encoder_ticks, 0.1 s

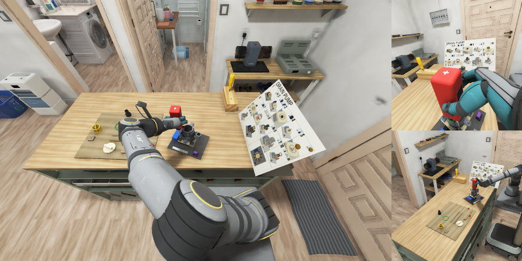R joints -110 36 -64 99 -28 74 172, 408 239 236, 78 -6 -62, -8 -100 -1, 36, tips 15 13 105, 21 62 105, 7 62 105. Torso joints 591. Base. Head 0 53. Camera 11 159 675, 60 0 -80, 0 -100 0
800,2458,1316,3174,1725,2891,4001,36,15,13,105,21,62,105,7,62,105,591,0,0,2048,2047,2650

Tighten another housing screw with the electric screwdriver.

807,2463,1322,3175,1733,2884,4000,21,14,44,96,18,47,101,5,48,101,591,0,0,2048,2049,2650
